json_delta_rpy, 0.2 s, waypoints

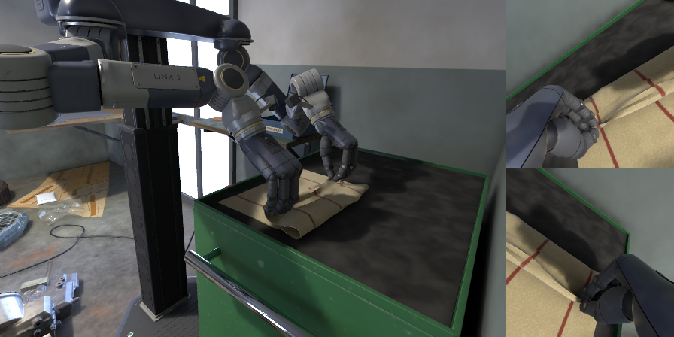R 506 -82 990, 1 9 -100, 100 0 1, 0, tips 14 40 125, 22 52 126, 4 52 125, -13 49 122, -28 51 109. L 507 134 990, 2 -9 -100, -100 0 -2, 0, tips 16 -46 122, 21 -59 125, 4 -57 124, -12 -55 121, -28 -57 109. Base. Camera 771 -475 1233, -61 71 -34, 75 66 3

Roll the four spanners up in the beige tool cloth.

{"right": {"position": {"x": 0.3, "y": -0.2, "z": 0.1}, "rotation": {"roll": -0.1, "pitch": 0.2, "yaw": 0.0}, "grip": 0.11, "thumb": {"thumb_x": 1.5, "thumb_y": -7.2, "thumb_z": -1.0}, "index": {"index_x": -0.4, "index_y": 9.9, "index_z": 0.0}, "middle": {"middle_x": -0.1, "middle_y": 9.1, "middle_z": 0.0}, "ring": {"ring_x": 0.0, "ring_y": 8.7, "ring_z": -0.1}, "little": {"little_x": -0.1, "little_y": 10.7, "little_z": 0.5}}, "left": {"position": {"x": 0.3, "y": 0.3, "z": -0.1}, "rotation": {"roll": 0.1, "pitch": 0.1, "yaw": 0.0}, "grip": 0.12, "thumb": {"thumb_x": -1.0, "thumb_y": 12.6, "thumb_z": 3.0}, "index": {"index_x": 0.1, "index_y": -1.5, "index_z": -0.1}, "middle": {"middle_x": 0.0, "middle_y": -4.0, "middle_z": 0.9}, "ring": {"ring_x": -0.1, "ring_y": -6.2, "ring_z": 0.0}, "little": {"little_x": 0.0, "little_y": -5.6, "little_z": -0.1}}, "base": {"forward": 0.0, "left": -0.1, "turn_left": 0.0}}
